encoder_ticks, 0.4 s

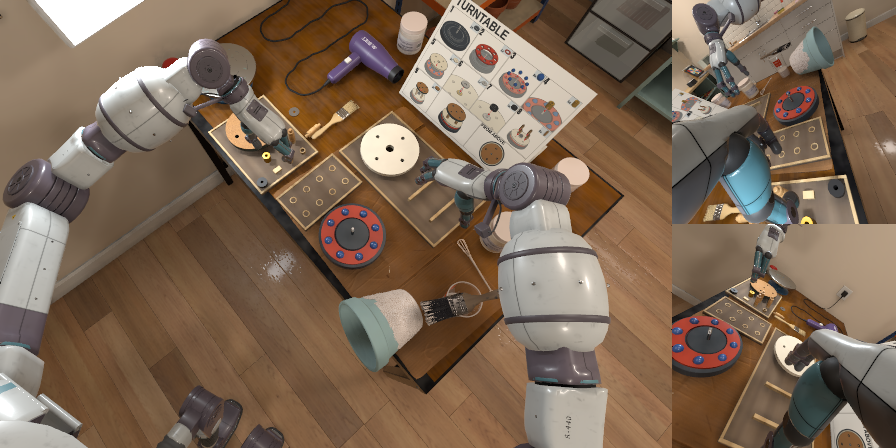R joints -50 137 88 72 117 -63 -44, 899 -215 903, 1 0 -100, 38 92 0, 119, tips 21 -14 151, 30 130 153, 6 130 154. L joints 106 44 -56 81 103 -85 -54, 817 214 876, 0 -1 -100, -4 100 -1, 40, tips 21 -16 146, 22 -99 146, 9 -54 93. Torso joints 280. Base. Camera 481 -184 1695, 29 18 -94, 51 -86 -1
1481,3604,3049,2873,3381,1330,1545,119,21,-14,151,30,130,153,6,130,154,3257,2545,1409,2972,3222,1082,1434,40,21,-16,146,22,-99,146,9,-54,93,280,0,0,2048

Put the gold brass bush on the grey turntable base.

1482,3604,3049,2872,3381,1330,1545,119,22,-14,152,30,130,154,6,130,154,3271,2526,1411,2882,3241,1007,1298,42,21,-15,150,21,-102,152,9,-54,93,280,0,0,2048
